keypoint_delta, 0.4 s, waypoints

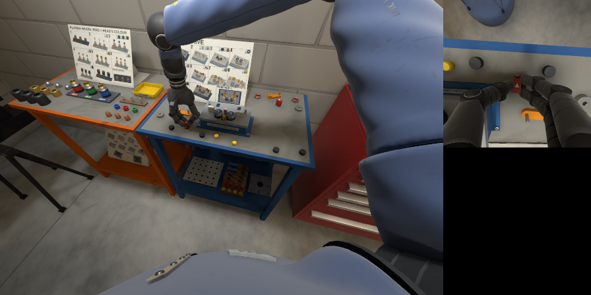R -163 495 561, 0 100 0, -97 0 26, 11, tips 0 -18 176, 15 16 178, -15 15 178. Base. Camera 535, 0 77 63, 100 0 0

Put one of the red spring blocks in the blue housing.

R498449500490500502510500497t500512495i500492497m500490496 B500500500
